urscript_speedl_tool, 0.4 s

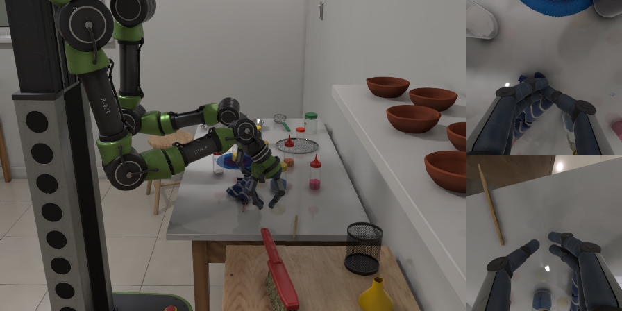R 91 678 1308, 1 100 0, -99 1 14, 14, tips 0 -16 146, 12 15 146, -12 15 147. L 51 690 1577, 0 100 0, 98 0 22, 0, tips 0 3 141, 12 -2 143, -12 -8 145. Base. Camera 728, 0 37 93, 100 1 0

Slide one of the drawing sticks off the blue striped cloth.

speedl(in_tool([-0.078, 0.102, -0.004, 0.01, 0.01, -0.11]), a=5) # right
rq_move(228) # right
set_thumb([0.000, 0.000, 0.000]) # right
set_index([0.000, 0.000, 0.000]) # right
set_middle([0.000, 0.000, 0.000]) # right
speedl(in_tool([0.000, 0.000, 0.000, 0.00, 0.00, 0.00]), a=5) # left
rq_move(255) # left
set_thumb([0.000, 0.000, 0.000]) # left
set_index([0.000, 0.000, 0.000]) # left
set_middle([0.000, 0.000, 0.000]) # left
set_base([0.000, 0.000, 0.000])
